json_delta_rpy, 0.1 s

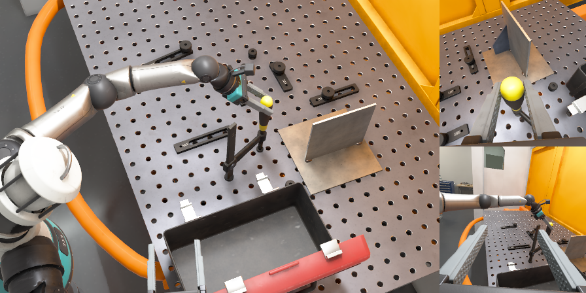R 301 -168 1314, 29 96 -7, 96 -29 1, 80. L 691 210 1120, 68 -26 -68, -35 -94 0, 33. Camera 206 -633 2441, 20 49 -85, 93 -37 0

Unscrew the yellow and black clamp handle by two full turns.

{"left": {"position": {"x": -0.5, "y": 0.4, "z": 0.1}, "rotation": {"roll": 0.1, "pitch": 0.0, "yaw": 5.6}, "grip": 0.32}}
